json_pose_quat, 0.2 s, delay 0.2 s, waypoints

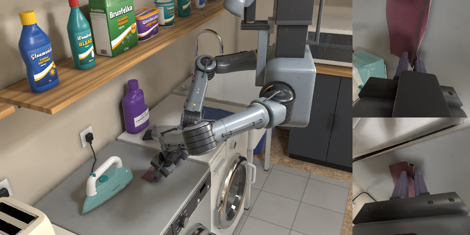R 479 82 23, 41 -18 -90, -82 36 -45, 18. L 532 214 24, 42 -18 -89, -82 35 -46, 18. Base. Camera 119 1432 1042, 21 -85 -49, -98 -21 -5
{"right": {"position": [0.479, 0.082, 0.023], "rotation": [0.127, -0.533, 0.814, -0.190], "gripper": 0.018}, "left": {"position": [0.532, 0.214, 0.024], "rotation": [0.129, -0.536, 0.811, -0.197], "gripper": 0.018}, "base": [0.000, 0.000, 0.000]}

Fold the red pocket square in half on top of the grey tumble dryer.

{"right": {"position": [0.473, 0.084, 0.040], "rotation": [0.079, -0.545, 0.826, -0.119]}, "left": {"position": [0.528, 0.217, 0.040], "rotation": [0.081, -0.542, 0.828, -0.120]}}
